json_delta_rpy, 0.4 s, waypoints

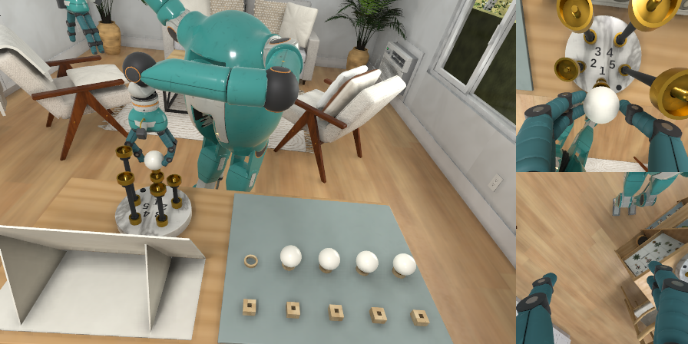R 353 -305 325, 0 0 -100, 0 100 0, 126, tips 0 -75 146, 12 74 147, -12 74 147. L 461 148 161, 1 1 -100, 63 -77 0, 44, tips 0 31 145, 12 -30 146, -12 -30 146. Base. Camera 833 721 646, -66 -43 -62, -60 79 10

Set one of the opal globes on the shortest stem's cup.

{"right": {"middle": {"middle_x": 0.0, "middle_y": -0.1, "middle_z": 0.0}}, "left": {"position": {"x": 0.0, "y": -0.1, "z": -10.7}, "grip": 0.24, "thumb": {"thumb_x": 0.0, "thumb_y": -11.7, "thumb_z": -2.8}, "index": {"index_x": 0.0, "index_y": 8.1, "index_z": -2.2}, "middle": {"middle_x": 0.0, "middle_y": 9.2, "middle_z": -1.8}}}
